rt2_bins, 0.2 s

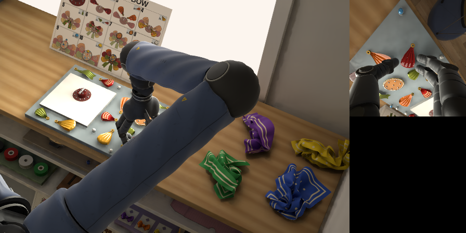R 628 62 53, 0 0 -100, -92 40 0, 43, tips 0 -34 177, 15 32 178, -15 32 178. Camera -128 -841 1416, 48 48 -73, 76 -64 8

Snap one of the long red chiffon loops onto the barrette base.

0 128 129 123 128 128 130 181 128 128 128 128 128 128 128 128 128
